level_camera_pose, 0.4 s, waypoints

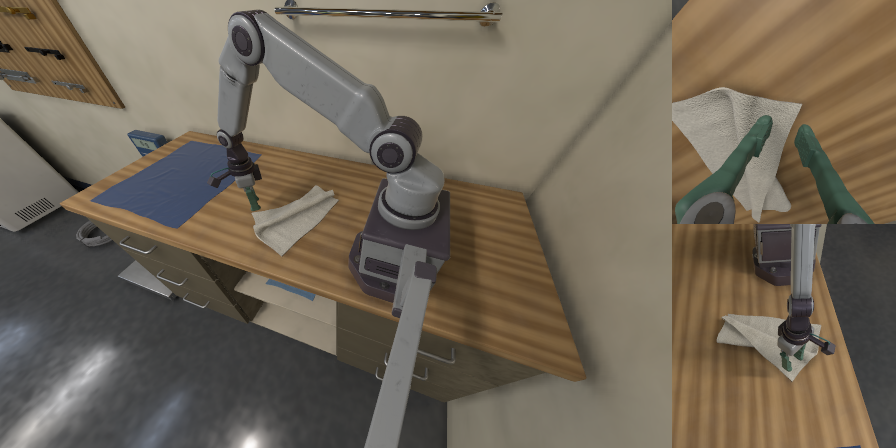R -264 477 546, 1 100 0, -36 0 93, 30. Camera 1426, 0 73 68, 100 0 0
R434619386501600500464500593030

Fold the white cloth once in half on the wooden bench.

R432621386500600500465499594030
